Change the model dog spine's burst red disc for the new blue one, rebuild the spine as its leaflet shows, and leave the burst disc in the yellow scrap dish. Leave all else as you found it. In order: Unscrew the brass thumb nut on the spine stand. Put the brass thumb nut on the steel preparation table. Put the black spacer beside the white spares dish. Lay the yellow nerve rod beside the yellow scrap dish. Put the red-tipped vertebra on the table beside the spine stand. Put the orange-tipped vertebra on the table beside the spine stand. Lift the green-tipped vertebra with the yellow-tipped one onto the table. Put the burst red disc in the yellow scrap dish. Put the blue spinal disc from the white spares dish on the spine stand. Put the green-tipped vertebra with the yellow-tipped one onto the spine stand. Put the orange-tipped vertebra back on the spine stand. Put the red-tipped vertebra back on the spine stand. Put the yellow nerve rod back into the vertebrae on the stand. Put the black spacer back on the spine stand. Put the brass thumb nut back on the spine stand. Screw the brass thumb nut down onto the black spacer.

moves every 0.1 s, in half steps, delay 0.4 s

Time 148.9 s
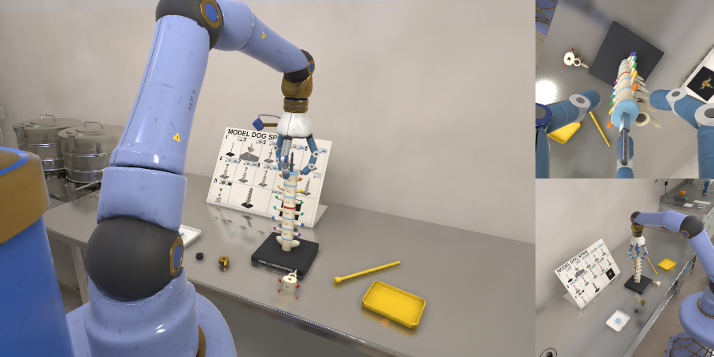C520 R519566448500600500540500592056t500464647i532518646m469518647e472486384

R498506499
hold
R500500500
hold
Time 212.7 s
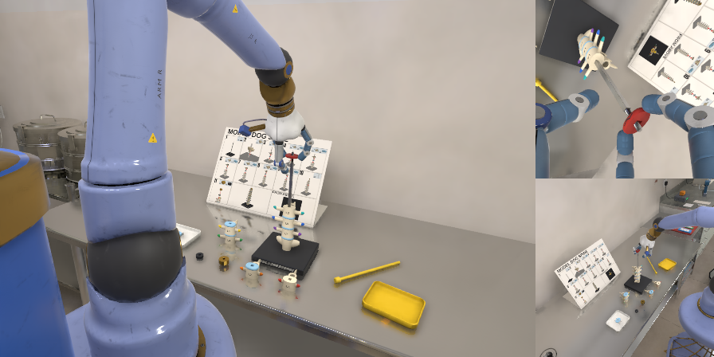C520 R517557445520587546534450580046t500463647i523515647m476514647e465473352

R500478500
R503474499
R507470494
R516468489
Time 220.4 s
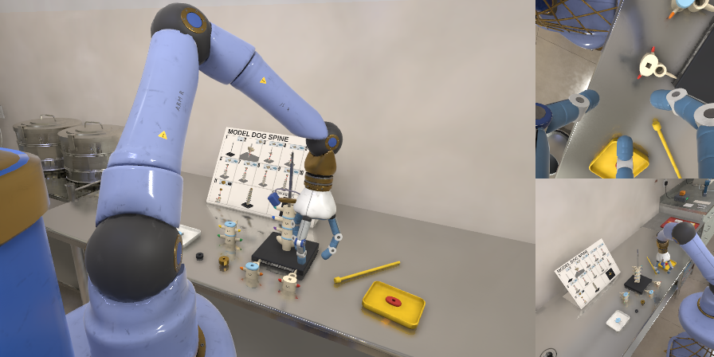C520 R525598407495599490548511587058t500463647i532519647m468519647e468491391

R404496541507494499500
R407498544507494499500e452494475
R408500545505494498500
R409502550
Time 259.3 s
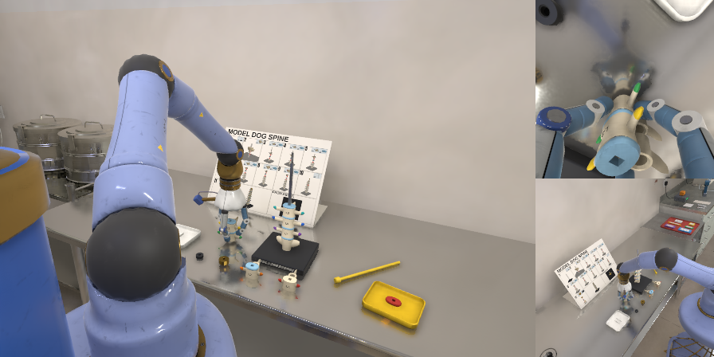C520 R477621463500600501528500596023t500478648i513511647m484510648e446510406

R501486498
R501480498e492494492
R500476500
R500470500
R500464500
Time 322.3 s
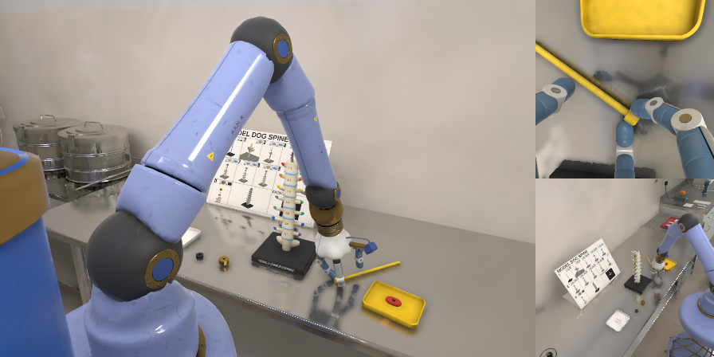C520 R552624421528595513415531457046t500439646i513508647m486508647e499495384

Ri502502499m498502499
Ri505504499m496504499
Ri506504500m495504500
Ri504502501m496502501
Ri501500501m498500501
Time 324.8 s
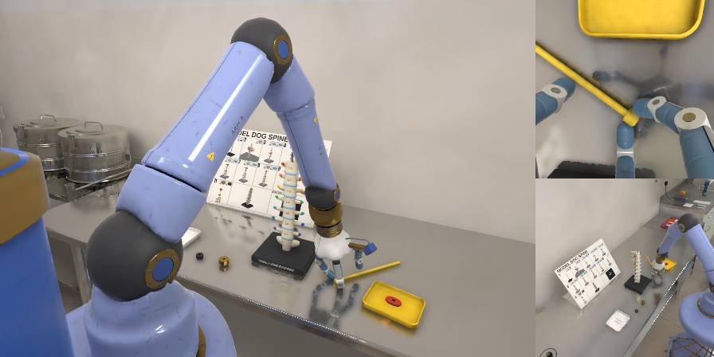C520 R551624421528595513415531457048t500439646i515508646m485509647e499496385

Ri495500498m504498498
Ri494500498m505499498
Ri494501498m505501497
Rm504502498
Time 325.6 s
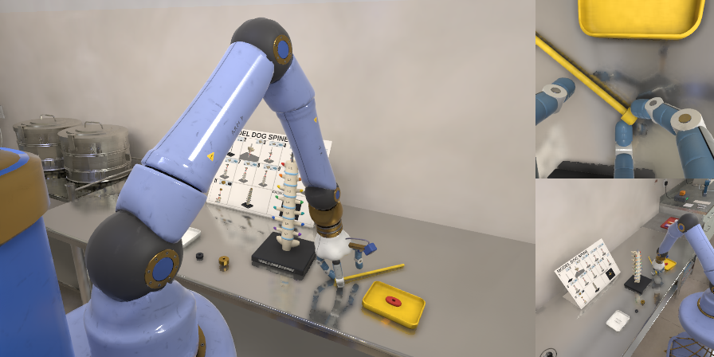C520 R551624421528595513415531457046t500439646i513508647m487507646e499496385

R500484500
R500480500
R501478503
R502474501
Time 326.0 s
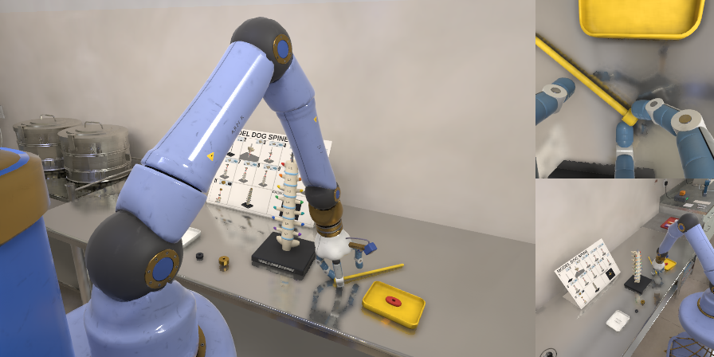C520 R551624421528595513415531457046t500439646i513509647m486508646e499496385

R502470501498500504500
R502468501498500506500
R504480502
R502492501
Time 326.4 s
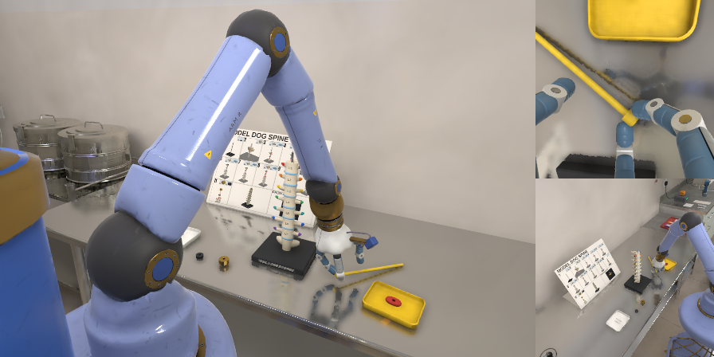C520 R552620421528595513415531457046t500439646i513509647m486508647e498493382

hold
hold
R504482502498500504500
R508464501496500509500
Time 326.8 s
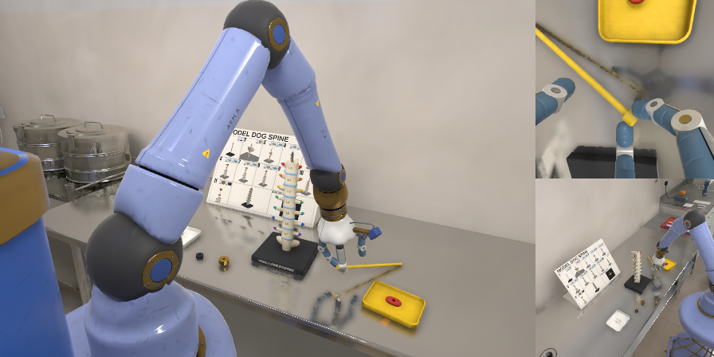C520 R552615421525596512414528457046t500439646i513509647m486508647e497491379

R510452502495500511500
R509450504494500513500
R510448507494500515500
R514446508493500517500
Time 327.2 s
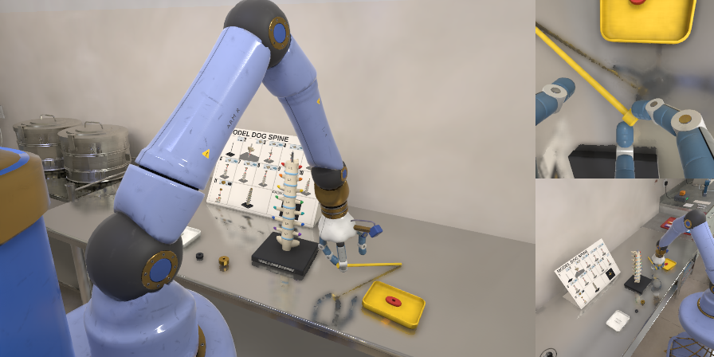C520 R552612421524596511414526457046t500439646i513509647m486508647e498490378

R517444507492500518500
R517442507491500520500
R517442507491500520500
R517444505490500518500
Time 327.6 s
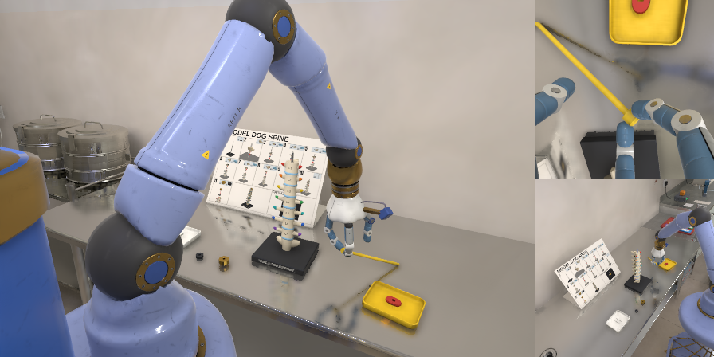C520 R554602422515599507412516456046t500439646i513509647m486508647e499488373

R517446507491500516500
R517448507494500515500
R515452506494500513500
R514458504495500511500
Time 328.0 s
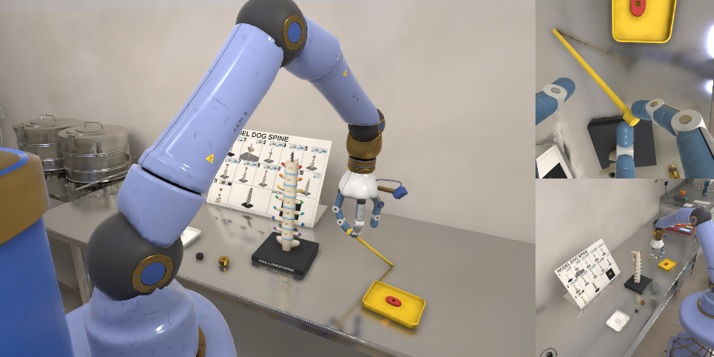C520 R557590423501600501410501455046t500439646i513509647m486508647e502489372

R512462503496500509500
R514464504497500507500
R511470505
R509474504
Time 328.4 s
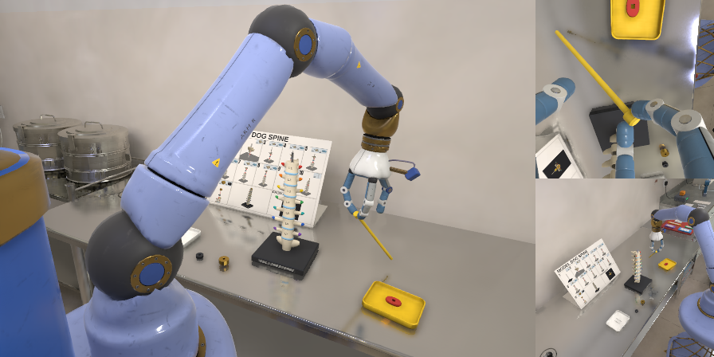C520 R560579424492600496411491456046t500439646i513509647m486508647e506493373

R506478502
R506480502
R506486502
R504490502
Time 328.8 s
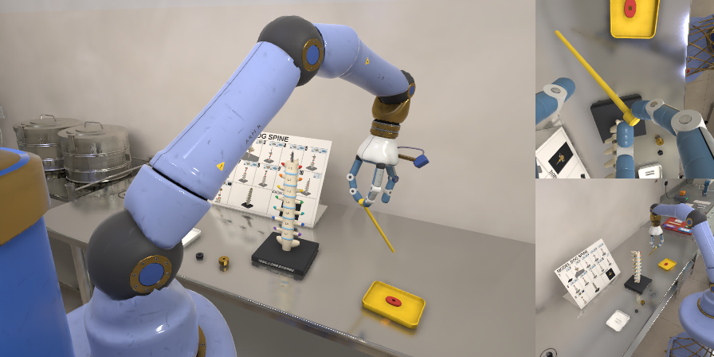C520 R562572425488599494411486456046t500439646i513509647m486508647e509496375

R502494501
hold
hold
hold
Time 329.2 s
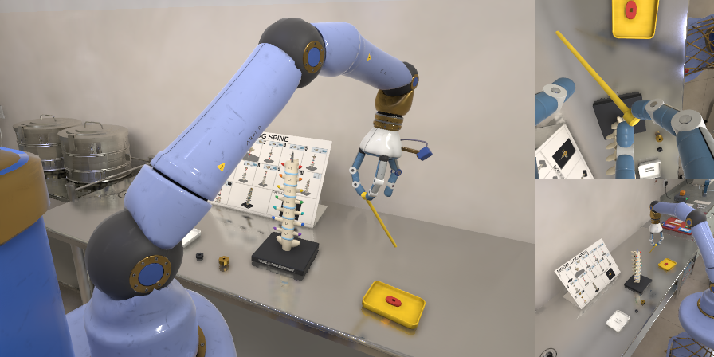C520 R563569426488599494411486456046t500439646i513509647m486508647e510496375

R500498500499504502500
R500498500499508502500
R501498498500510500500
R501494498500514500500
R501492498500518500500
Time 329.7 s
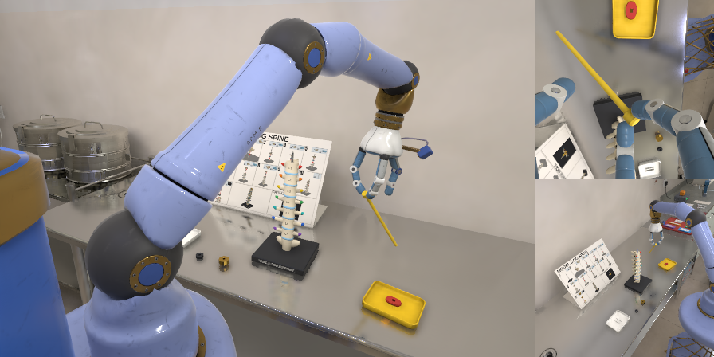C520 R564568426488599494411486456046t500439646i513509647m486508647e510497375

R501494498500522500500
R499492497500524500500
R498490499500528500500
R498486499500530500500
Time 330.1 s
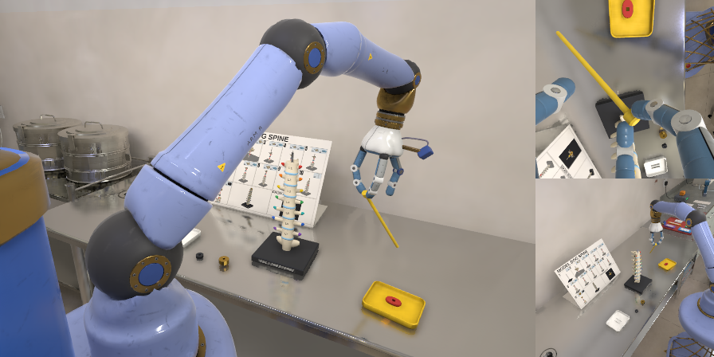C520 R564567425486599495408485463046t500439646i513509647m486508647e510497375

R499482497500532500500e488492502
R496478498500532500500
R496474500500532500500
R497472501499532502500
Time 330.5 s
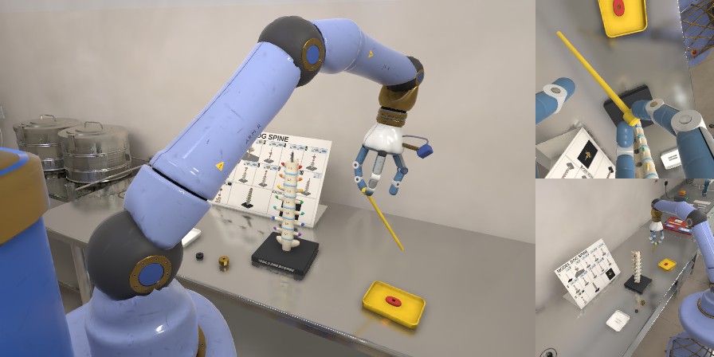C520 R564566425486599497403485479046t500439646i513509647m486508647e509496374

R497468501500532504500
R495464502499532506500
R493460501501532507500
R492456503502532510500
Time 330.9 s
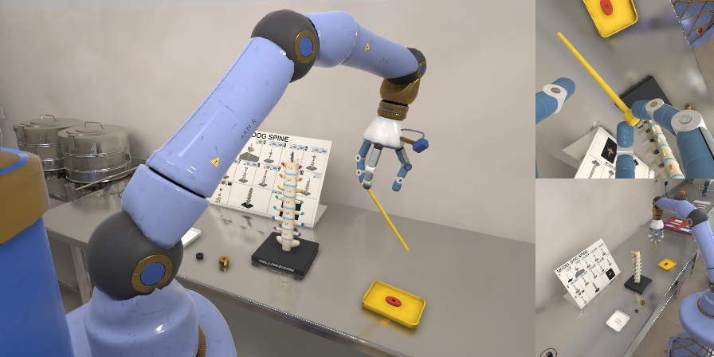C520 R563561425486599501401486505046t500439646i513509647m486508647e507494374

R491454505504532511500
R489452506505532513500
R486450507507532514500
R484448506509532515500
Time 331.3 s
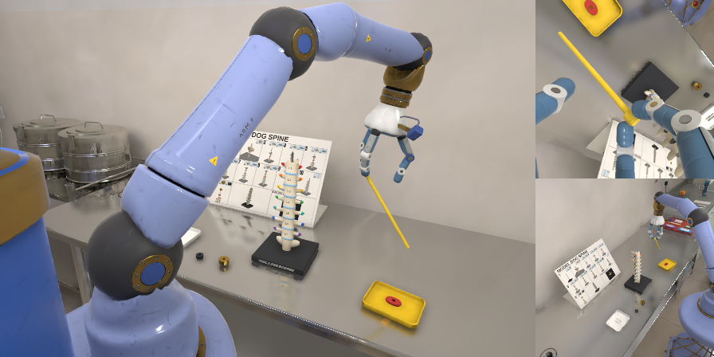C520 R562554425483598504405482525046t500439646i513509647m486508647e507493374

R482444505511532516500
R480444506513532516500
R479444508513532516500
R476442511513532515500
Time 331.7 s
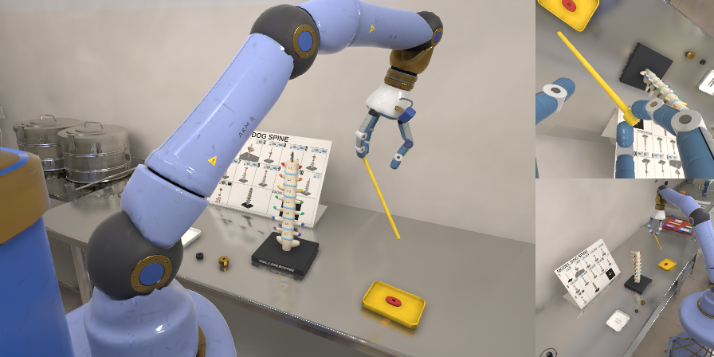C520 R559543427476596514417472548046t500439646i513509647m486508647e507492371

R475440513516532513500
R471442516516532513500
R470444518516532513500
R468446519517532512500
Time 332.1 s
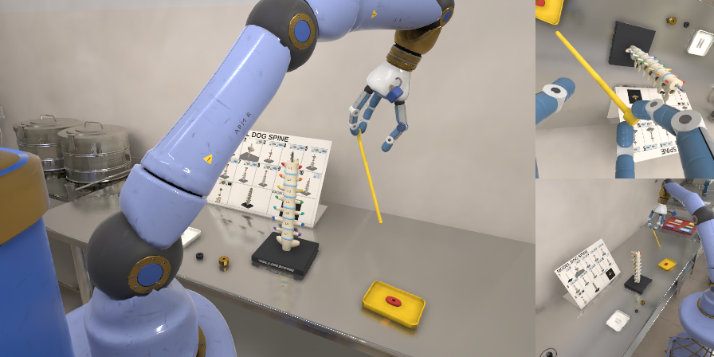C520 R555533428471592527432460562046t500439646i513509647m486508647e506490368

R466448518518532510500
R465450520517532507500
R464454522515532506500
R462458523513532506500
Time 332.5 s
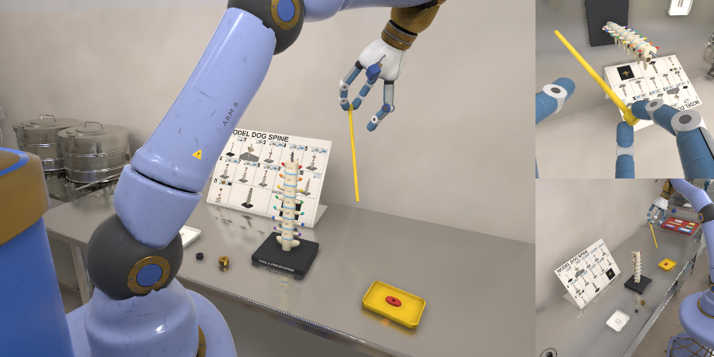C520 R549520432471585543452448570046t500439646i513509647m486508647e500484363

R459462524514532504500
R457464525513532501500
R456466527511532500500
R458472527506532501500
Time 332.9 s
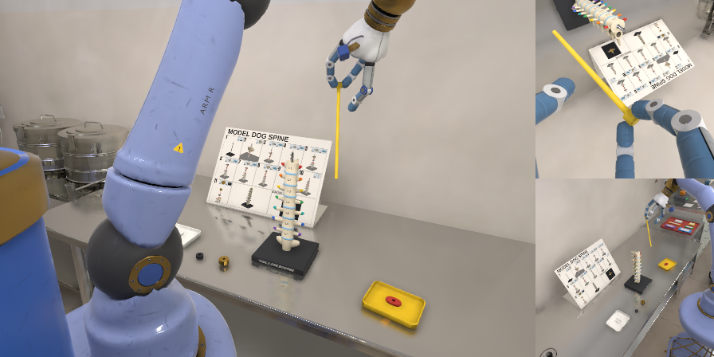C520 R542510437478578559473437573046t500439646i513509647m486508647e489478357

R460476526504532500500
R461482524502532501500
R463486525500534500500
R465492524500532500500
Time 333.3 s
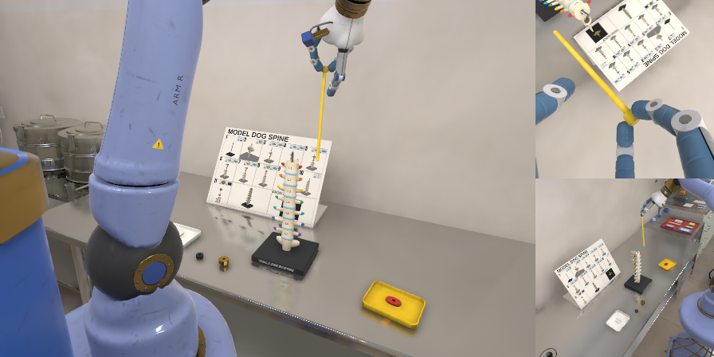C520 R533502442491572569491430571046t500439646i513509647m486508647e477473349

R472496520501530498500
R478498515501528498500
R484500511500524500500
R488502508500520500500
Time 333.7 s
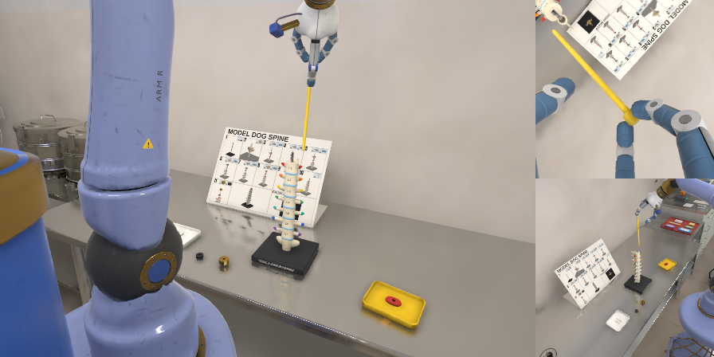C520 R526498448507571570508429570046t500439646i513509647m486509647e469472344

R493502506500516500500
R495500502500512500500
R497500501500510500500
hold
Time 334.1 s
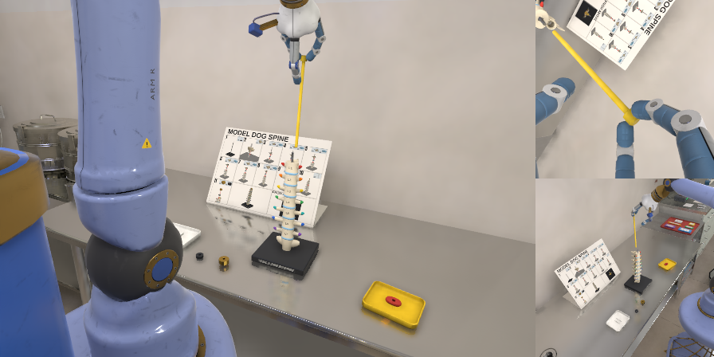C520 R521498451522570568521429567046t500439646i513509647m486509647e466472342

hold
hold
R499504497501500498500
R498510495503500497500
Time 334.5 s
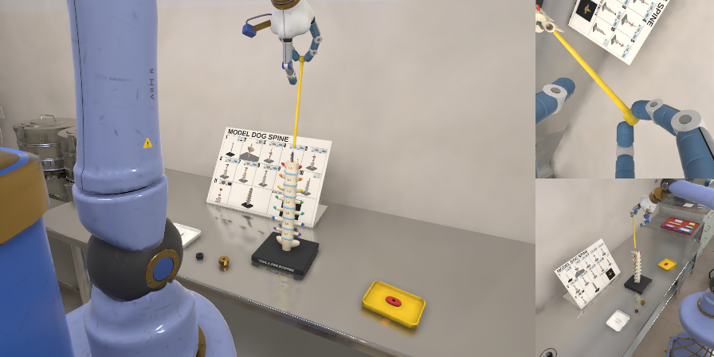C520 R520498452528570565528429565046t500439646i513509647m486509647e465472341

R496514494505500498500
R499518493
R500520496503500499500
R499520497
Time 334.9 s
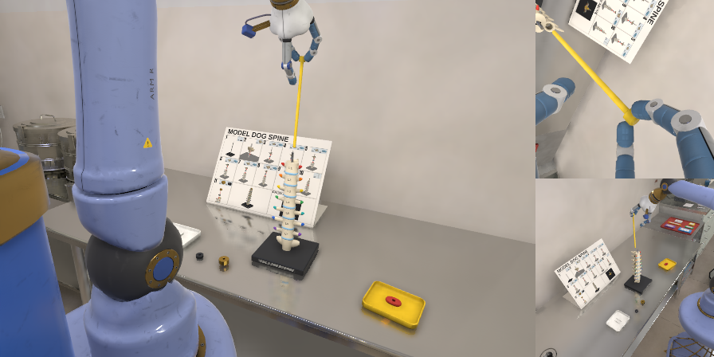C520 R520499452529570565528429564046t500439646i513509647m486509647e464472341

R498518499
R499518502
R501514503
R500508500
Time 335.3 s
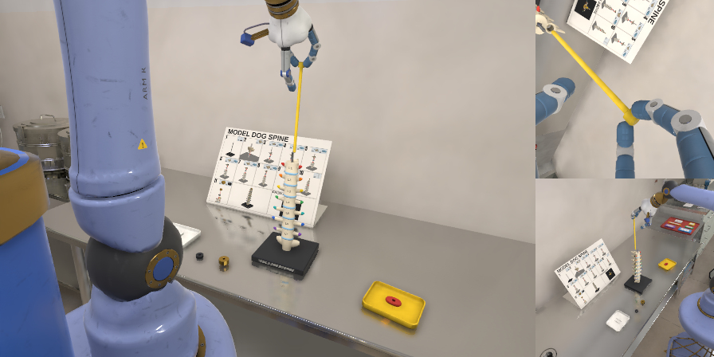C520 R520502450530568567527427562046t500439646i513509647m486509647e463471338

hold
R500500500
hold
hold
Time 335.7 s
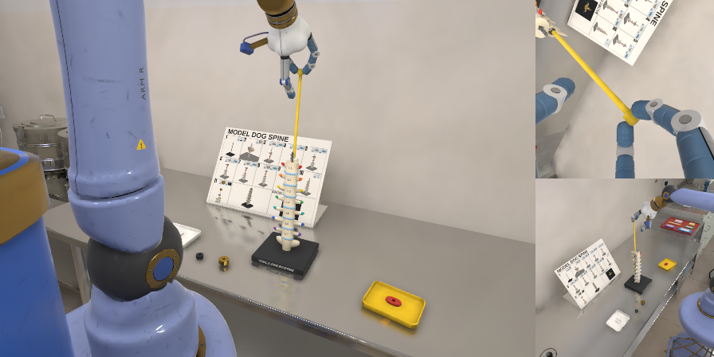C520 R519506451530568567527426562046t500439646i513509647m486509647e462471338

R500502500
R500504500
R499506502
R500506500
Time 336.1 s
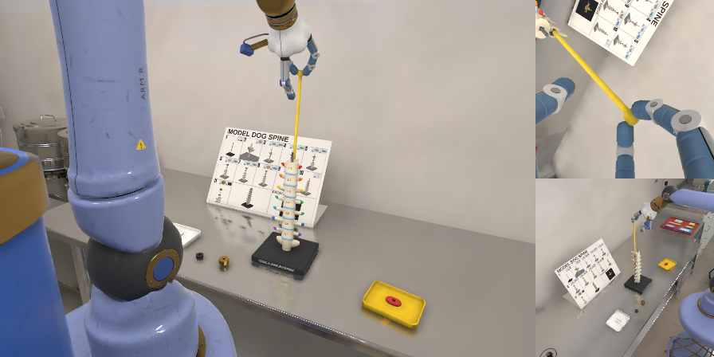C520 R519506451530568567527426562046t500439646i513509647m486509647e462471338

R500508500
R500508500
R500510500
R501510498
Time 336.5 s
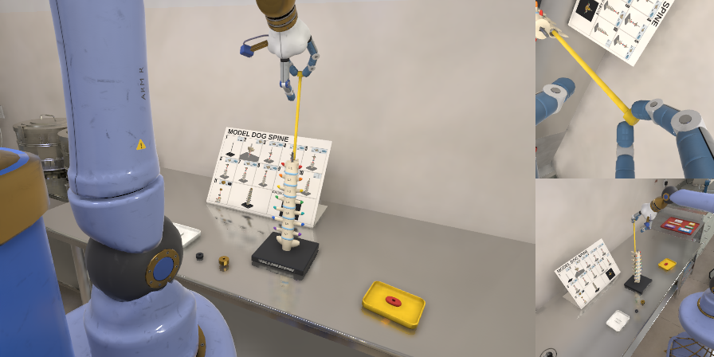C520 R519507451530568567527426562046t500439646i513509647m486509647e462471338

hold
hold
hold
hold
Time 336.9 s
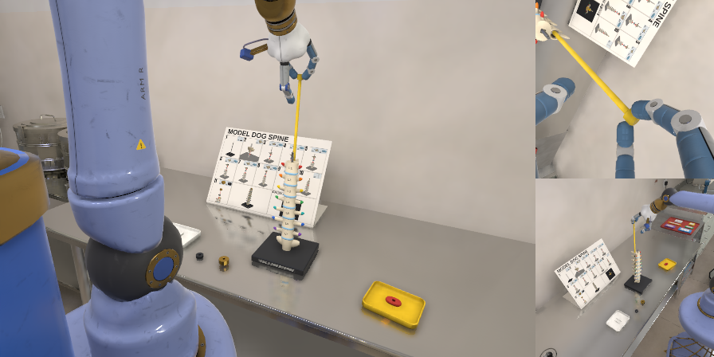C520 R519509451530568567527426562046t500439646i513509647m486509647e462471337

R500504500
R500512500
R500520500
R500526500
R500530500
